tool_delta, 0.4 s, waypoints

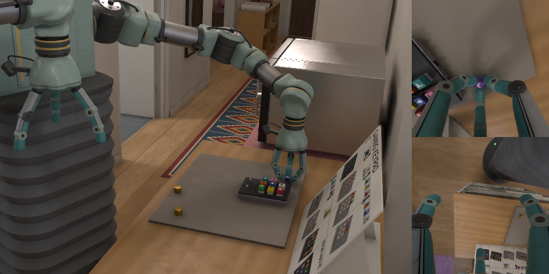R -263 371 893, 0 100 0, 65 0 76, 142, tips 0 -82 147, 71 41 147, -71 41 147. L 260 659 1319, 0 100 0, 25 0 97, 15, tips 0 15 147, 13 -8 146, -13 -8 147. Base. Camera 690, 1 38 92, 100 -4 0

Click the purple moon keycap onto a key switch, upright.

R500499500 L499496462500500541485t500497498i497502499m504503498 B500500500
